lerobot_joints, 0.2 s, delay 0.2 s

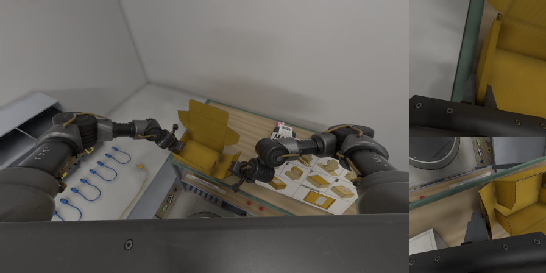R joints 61 36 -101 129 -58 -53 14, 364 -143 104, 31 27 -91, 41 83 38, 0. L joints 68 25 -109 87 -36 -30 -67, 563 137 42, 38 -20 -91, -47 -88 0, 10. Torso joints 869. Base. Head -1 54. Camera 121 -2 755, 58 -1 -81, -2 -100 0
{"right_j1.pos": 61.0, "right_j2.pos": 36.0, "right_j3.pos": -101.4, "right_j4.pos": 129.4, "right_j5.pos": -58.5, "right_j6.pos": -53.1, "right_j7.pos": 14.2, "right_grip.pos": 0, "left_j1.pos": 68.4, "left_j2.pos": 25.3, "left_j3.pos": -109.1, "left_j4.pos": 87.4, "left_j5.pos": -36.3, "left_j6.pos": -30.0, "left_j7.pos": -67.4, "left_grip.pos": 9, "t1.pos": 869.4, "forward.pos": 0.0, "left.pos": 0.0, "turn_left.pos": 0.0, "pan.pos": -1.1, "tilt.pos": 54.5}

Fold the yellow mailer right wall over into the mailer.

{"right_j1.pos": 57.9, "right_j2.pos": 37.4, "right_j3.pos": -99.9, "right_j4.pos": 126.6, "right_j5.pos": -52.9, "right_j6.pos": -52.8, "right_j7.pos": 6.2, "right_grip.pos": 0, "left_j1.pos": 67.6, "left_j2.pos": 25.1, "left_j3.pos": -109.5, "left_j4.pos": 86.7, "left_j5.pos": -34.1, "left_j6.pos": -30.6, "left_j7.pos": -68.7, "left_grip.pos": 8, "t1.pos": 868.9, "forward.pos": 0.0, "left.pos": 0.0, "turn_left.pos": 0.0, "pan.pos": -1.1, "tilt.pos": 54.5}
